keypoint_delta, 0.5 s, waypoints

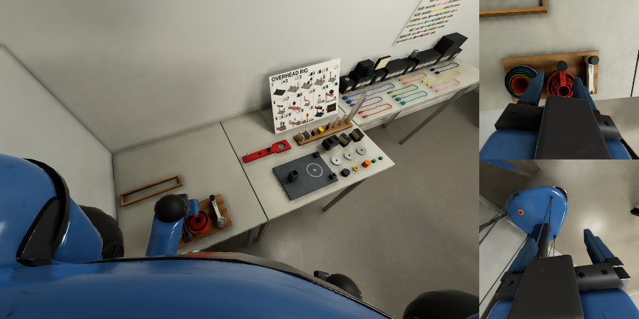R 230 753 -23, 0 100 0, 98 0 -21, 94. L -188 707 227, -4 95 31, 99 0 14, 59. Base. Head 12 58. Camera 839, 0 85 53, 100 0 0

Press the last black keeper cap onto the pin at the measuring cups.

R500500501 L500500498511500502489500498 B500500500
